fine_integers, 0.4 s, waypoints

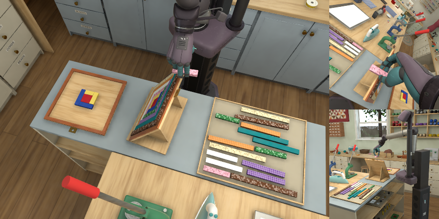R 412 236 1226, -8 2 -100, 85 52 -6, 17, tips 15 30 124, 24 62 125, 6 62 125, -10 43 56, -22 42 51. Base. Camera 819 525 1894, -33 -31 -89, -70 72 1
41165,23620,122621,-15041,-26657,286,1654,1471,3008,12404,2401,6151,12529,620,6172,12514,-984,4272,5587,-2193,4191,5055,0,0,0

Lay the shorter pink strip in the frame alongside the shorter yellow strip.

48805,9691,117591,-15012,-27131,-538,183,1608,4024,12145,2341,5739,12418,608,5674,12356,-998,4210,5620,-2142,4151,5080,-2,24,0
